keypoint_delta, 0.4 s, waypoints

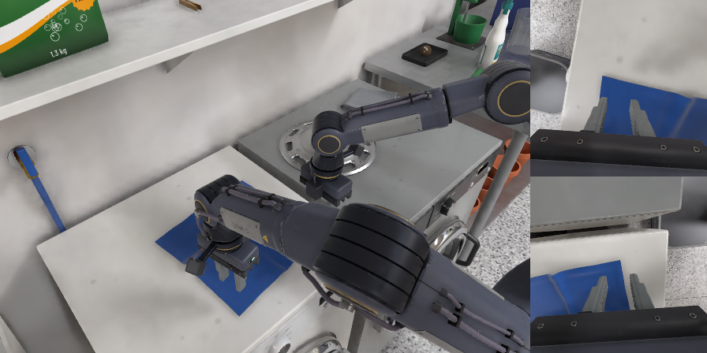R 112 679 645, 1 100 0, 65 -1 -76, 33. L -88 684 471, -1 100 0, -81 -1 58, 33. Camera 757, -2 66 75, 100 3 0

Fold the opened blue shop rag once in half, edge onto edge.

R488520493492499496501500505 L517514484505501504496500493
